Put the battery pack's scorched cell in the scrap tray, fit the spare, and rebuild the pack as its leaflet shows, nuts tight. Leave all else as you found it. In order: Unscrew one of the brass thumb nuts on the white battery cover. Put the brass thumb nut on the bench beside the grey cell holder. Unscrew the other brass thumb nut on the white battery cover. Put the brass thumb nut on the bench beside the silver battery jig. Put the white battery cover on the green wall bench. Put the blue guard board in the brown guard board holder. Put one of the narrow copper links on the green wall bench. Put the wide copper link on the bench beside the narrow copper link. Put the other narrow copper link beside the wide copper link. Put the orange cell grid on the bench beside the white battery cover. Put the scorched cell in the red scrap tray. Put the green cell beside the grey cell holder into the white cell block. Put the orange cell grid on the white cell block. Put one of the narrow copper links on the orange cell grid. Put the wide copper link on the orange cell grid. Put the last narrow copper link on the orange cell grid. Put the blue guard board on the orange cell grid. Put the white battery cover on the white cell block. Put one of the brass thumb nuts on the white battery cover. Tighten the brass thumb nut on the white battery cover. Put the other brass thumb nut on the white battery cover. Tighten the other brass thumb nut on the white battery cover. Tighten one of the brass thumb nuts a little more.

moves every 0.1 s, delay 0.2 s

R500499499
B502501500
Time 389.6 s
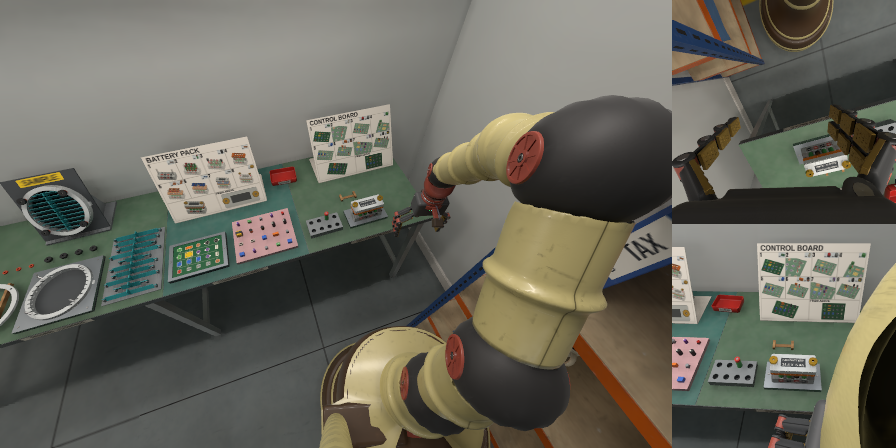C556 R573678368501600500400501496132e560536293

B506504500
B512509500
B518513500
B524517499
B529521499
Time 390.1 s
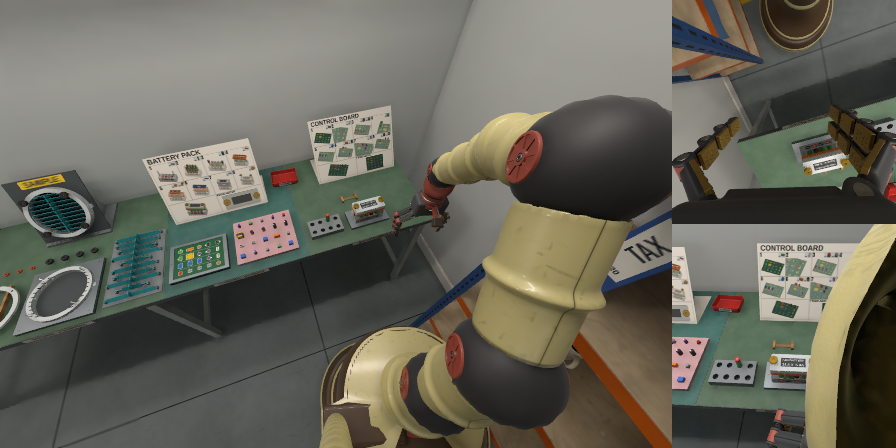C556 R573678369501600500400500496132e559536295

B534524499
B538527500
B541529500
B543531500
B544532499
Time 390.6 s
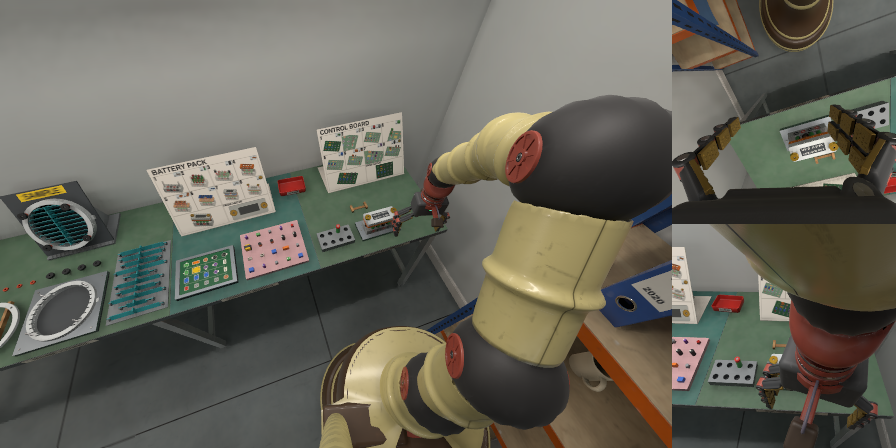C556 R573678368501600500400501496132e559536294

B545532499
R500498498 B544531499
B543530499
B540529499
B537526500
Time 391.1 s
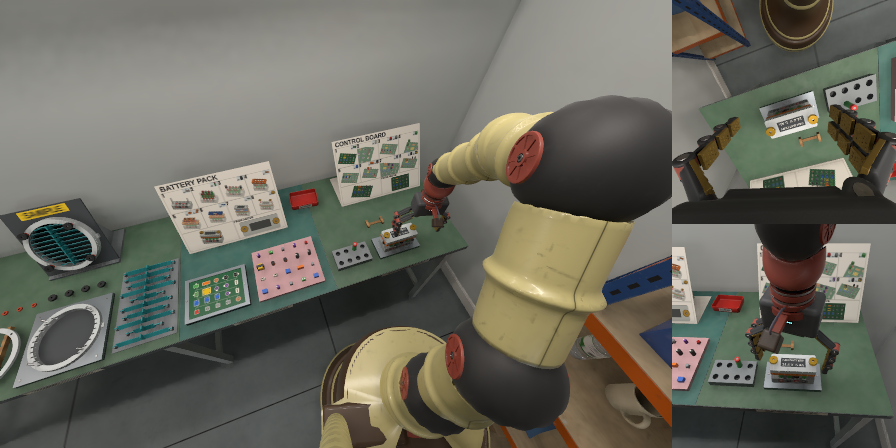C556 R573678368501600499400501496132e560536293

B533523500
B528520500
B522516499
B516512500
B510507500
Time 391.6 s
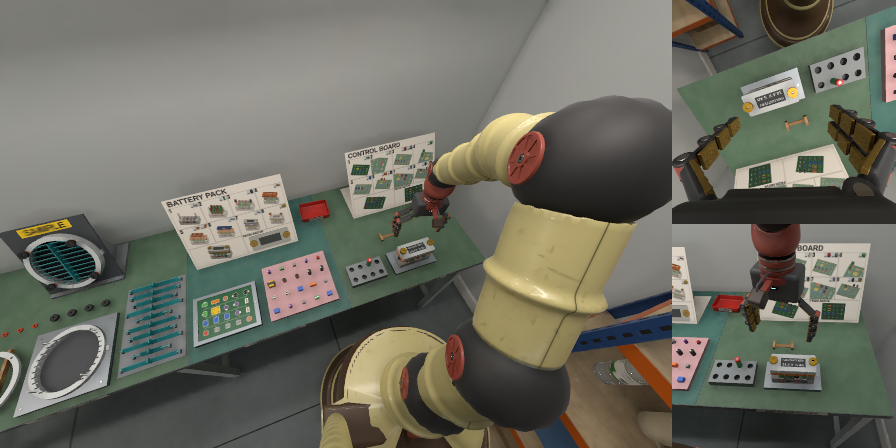C556 R573678367501600499400501496132e560536292

B505503500
hold
hold
hold
hold
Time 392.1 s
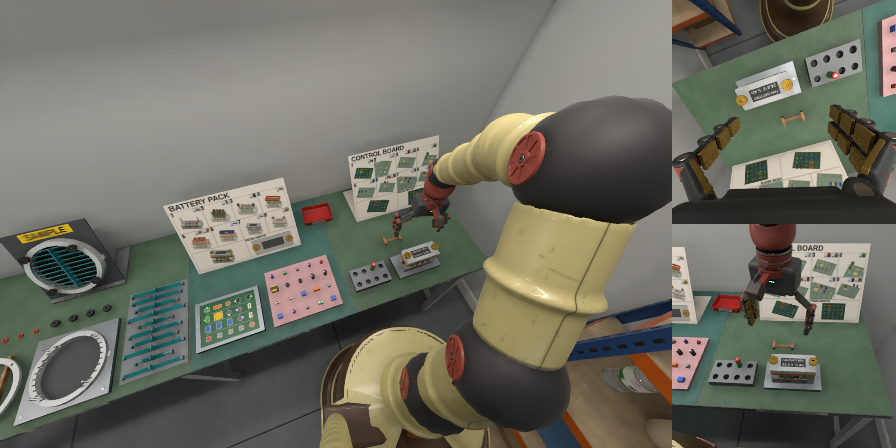C556 R573678368501600500400501496132e559536293

R500500499500508500495
R500501497500516500490
R500501496500520500500
R500501496500520500484
R500501497500520500500
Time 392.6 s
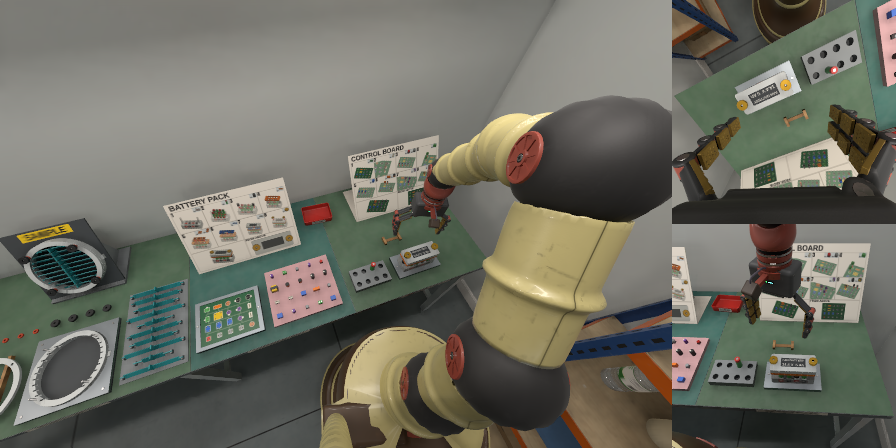C556 R573679367501600499401501513132e560536293

R500502497500520500481
R500501496500520500500
R500501496500520500490
R501501496501519500500
R501501496501519500493
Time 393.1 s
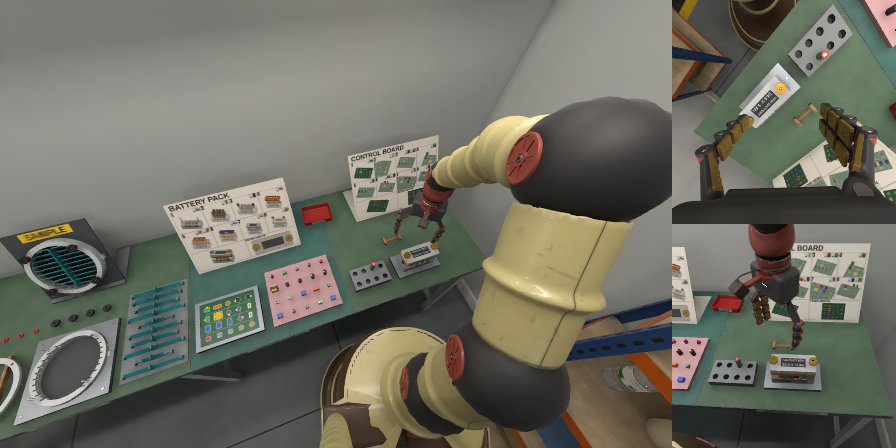C556 R573680366501600499412501547108e560536293

R500501497500520500500
R500501497500520500493
R500502497500520500500
R500501497500519500492
R500501497500519500500
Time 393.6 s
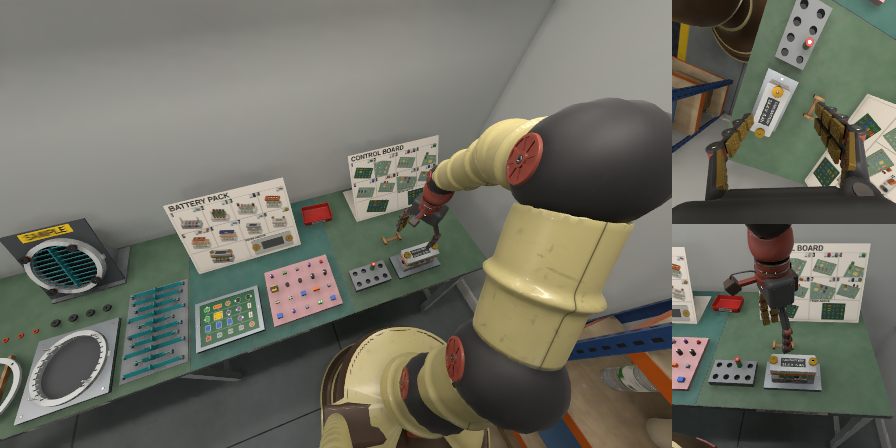C556 R574682365500600499434501575096e560537293

R500501496500520500492
R500501496500520500500
R500501496500520500493
R500501497500520500500
R501501497500520500493
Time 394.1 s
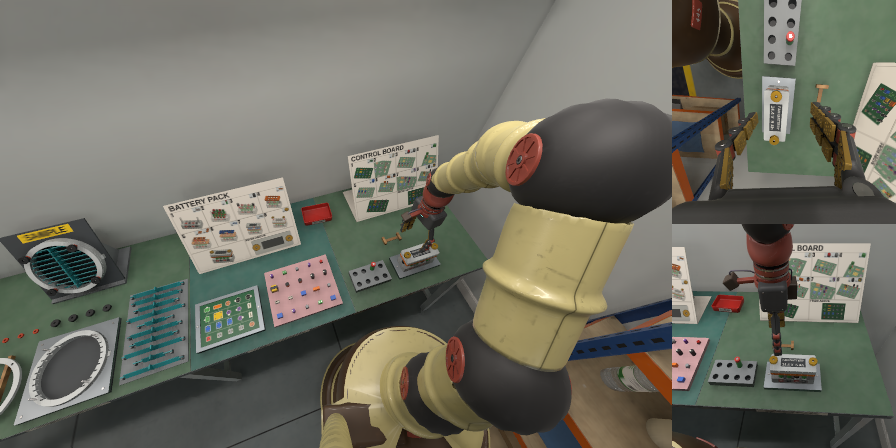C556 R574683363500600499464501593082e560537293

R501502497500519500500
R500502496500518500500
R500501497501512500500
hold
hold
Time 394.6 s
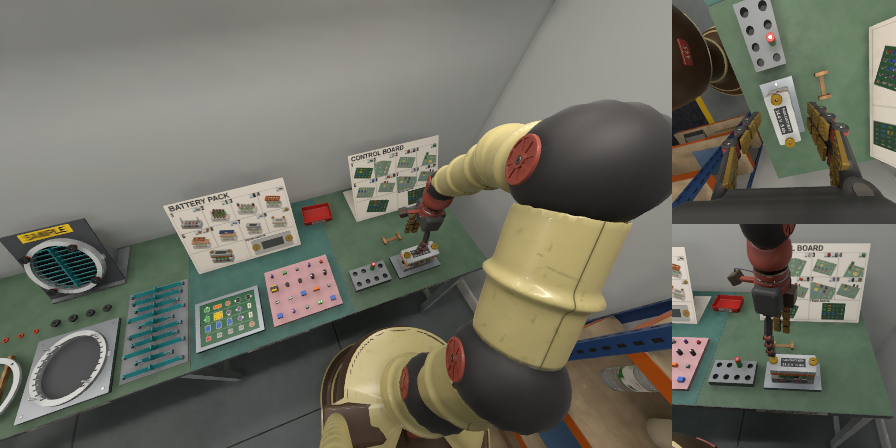C556 R574685362500600499495501600075e560537293

R500498499
hold
hold
hold
R500497498
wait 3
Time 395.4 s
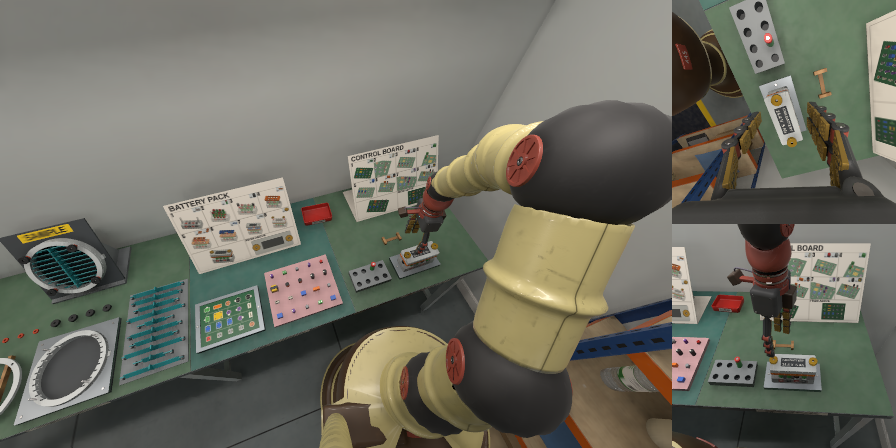C556 R574684362500600500495500600075e560537293

hold
R500500499500508500503
R500502498500516500495
R500503497500520500500
R500503497500520500493
R500502497500519500500
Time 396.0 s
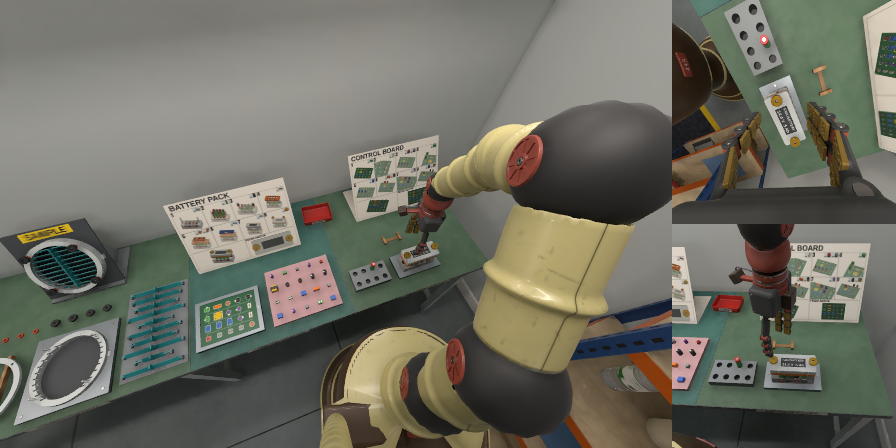C556 R574685361500600499509501600075e560537293

R499502497500519500490
R499502497500519500500
R500502497500520500494
R500502497500520500500
R500503497500520500500
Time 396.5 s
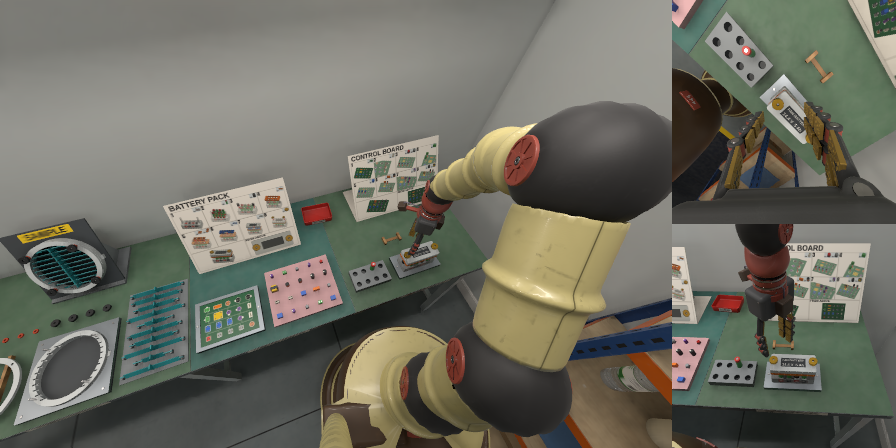C556 R574687360499600499542501591064e560538294

R500503497500519500500
R500503497501519500495
R500502497501519500500
R500502497500520500496
R499502497500520500500
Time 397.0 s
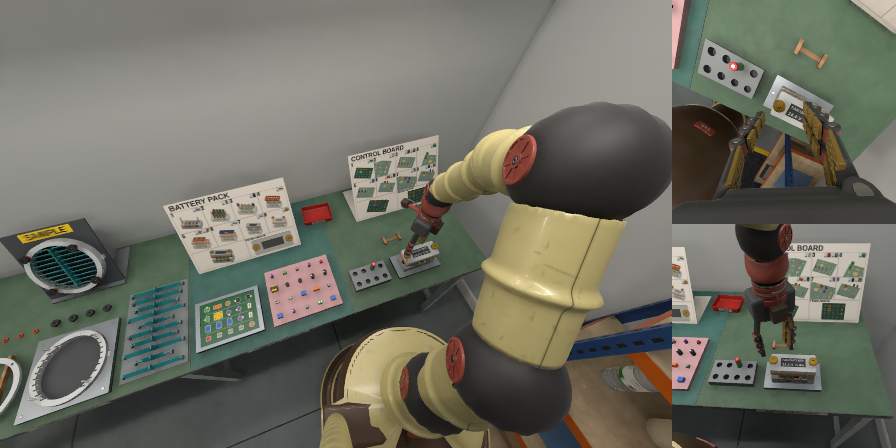C556 R574689359499600500571501571058e560538294

R499503497500519500500
R499502497500519500497
R500502497500519500495
R500502497500520500500
R500503497500520500500
